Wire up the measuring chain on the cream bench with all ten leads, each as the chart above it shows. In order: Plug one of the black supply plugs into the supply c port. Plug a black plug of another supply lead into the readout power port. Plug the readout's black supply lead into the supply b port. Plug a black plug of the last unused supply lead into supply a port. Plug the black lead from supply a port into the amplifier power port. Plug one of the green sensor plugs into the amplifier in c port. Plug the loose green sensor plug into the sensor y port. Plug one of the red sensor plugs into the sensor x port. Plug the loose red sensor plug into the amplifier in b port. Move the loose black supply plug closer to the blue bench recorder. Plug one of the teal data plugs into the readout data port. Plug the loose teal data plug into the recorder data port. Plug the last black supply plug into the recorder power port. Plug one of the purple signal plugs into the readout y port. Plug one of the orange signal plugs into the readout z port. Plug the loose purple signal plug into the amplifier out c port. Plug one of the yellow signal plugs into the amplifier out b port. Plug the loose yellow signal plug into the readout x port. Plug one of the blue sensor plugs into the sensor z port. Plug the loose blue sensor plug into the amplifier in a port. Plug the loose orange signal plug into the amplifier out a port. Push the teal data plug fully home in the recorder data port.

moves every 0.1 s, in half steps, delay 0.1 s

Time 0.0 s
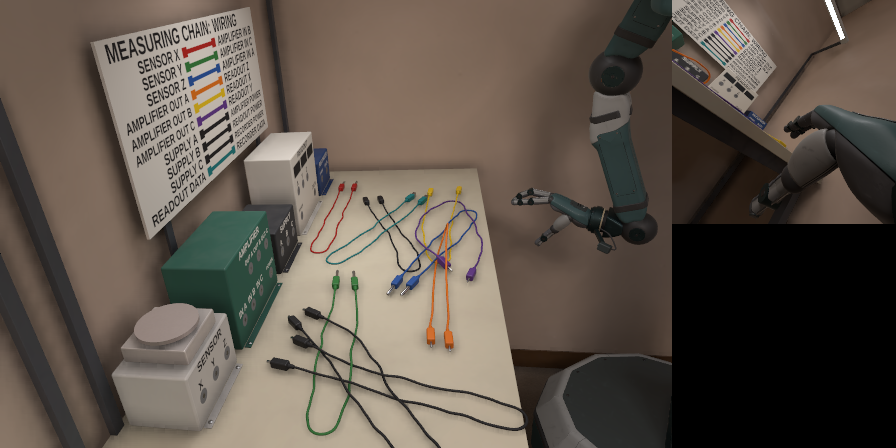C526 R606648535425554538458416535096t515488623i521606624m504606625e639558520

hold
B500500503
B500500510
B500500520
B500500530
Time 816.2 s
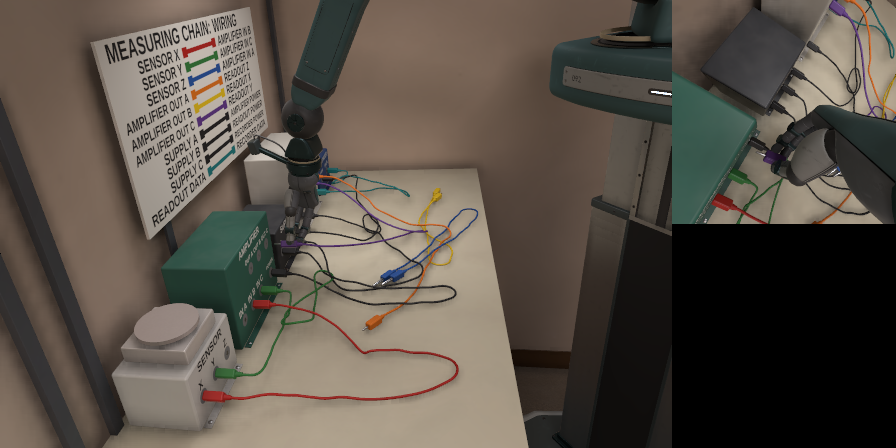C526 R467612468470579446524561576008t512535623i525556625m507560625e526481459

R486500502499506497500
R486498502t504522492i498492497
R488498503i498491497
R490500502
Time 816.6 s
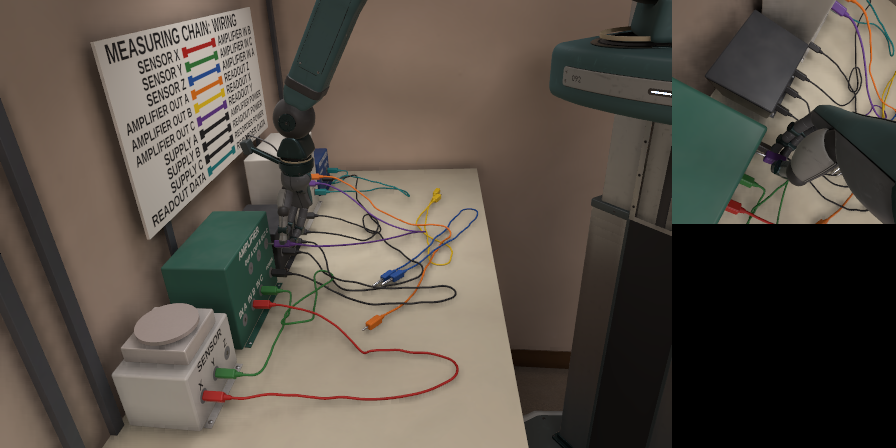C526 R464612468470579447526561575008t512535623i524556625m507560625e526483459

R493500501t503521492m498488494
R491500500
R488500501t504519493i498492497
R488498501m499488494
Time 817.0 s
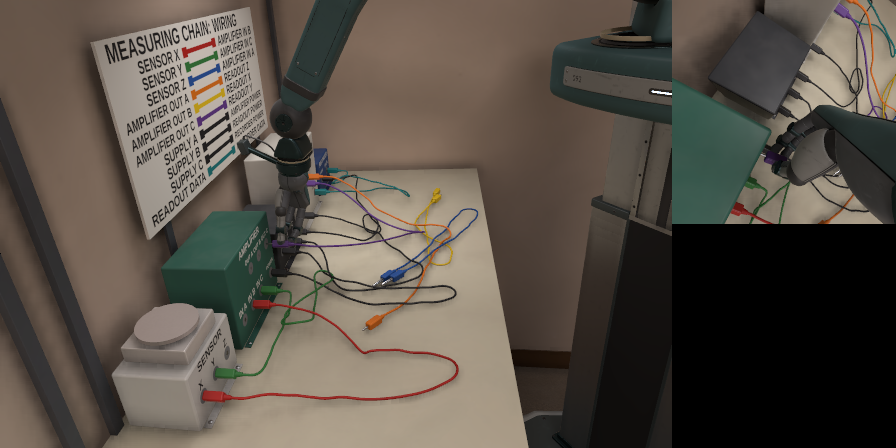C526 R463613468470579446527561575008t510535623i524556625m506560625e525484459

R488498501t506520493i498491496
hold
Rt508521492m500487494
Rt509523491i498490496
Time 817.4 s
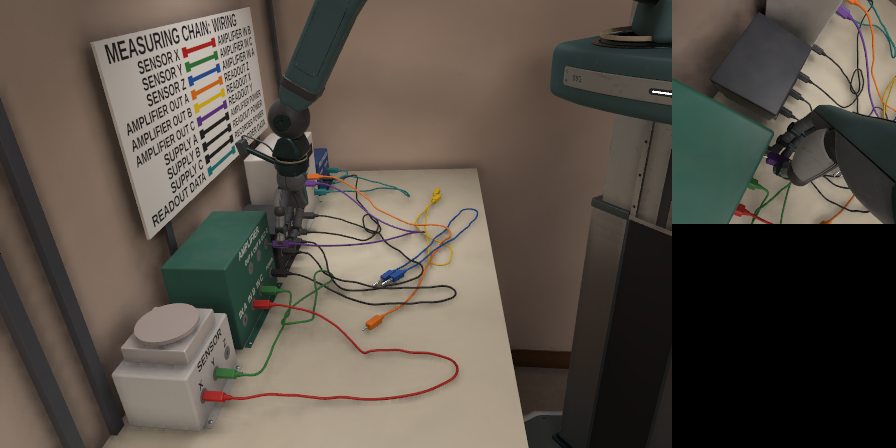C526 R462612469470579446527561575007t508535623i523556625m506560625e525484459

hold
Rt510524490i498489495m499486493
hold
hold
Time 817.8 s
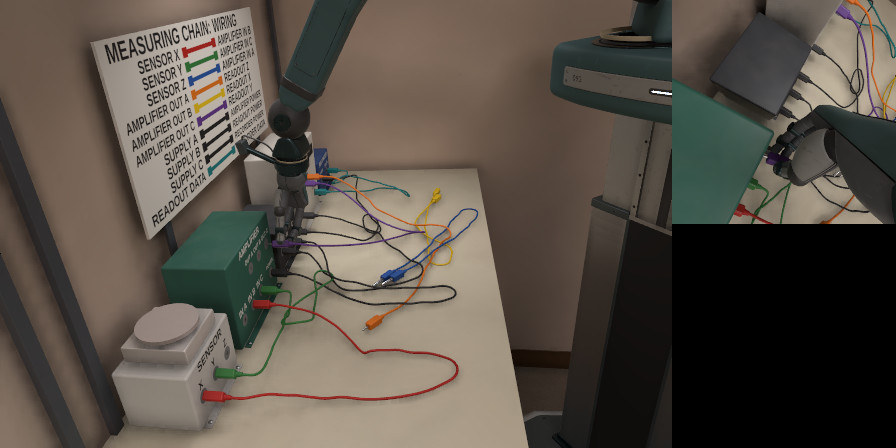C526 R462612469470579446527561575007t508536623i524556625m505560625e525484459

R503498499t510525490m500485493
R514498498
R521500497
R525500498
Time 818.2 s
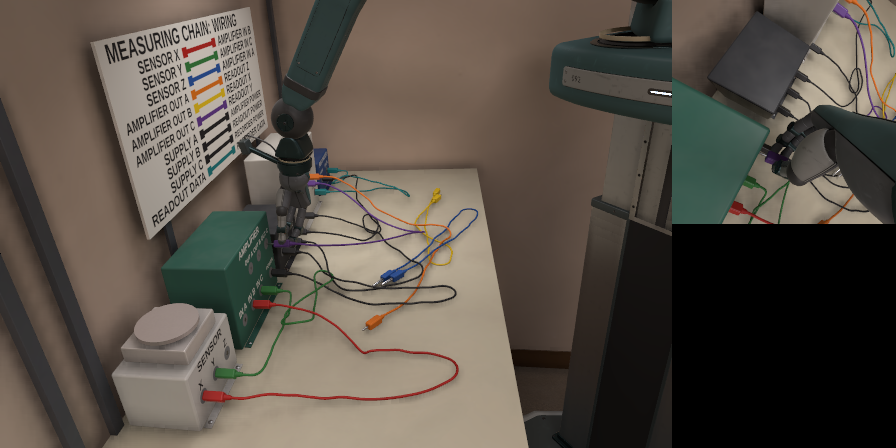C526 R465612468470579447526561575008t511535623i524557625m506559625e526482459

R516500499t508524490m499486493
hold
R500500500
hold
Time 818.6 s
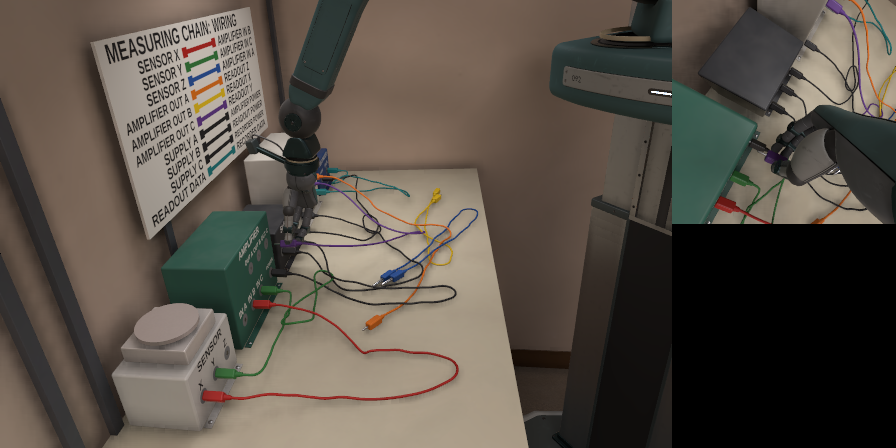C526 R467612468470579447526561575008t511535623i524557625m506559625e526481459

hold
hold
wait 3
R495500497
R489500499501500503500
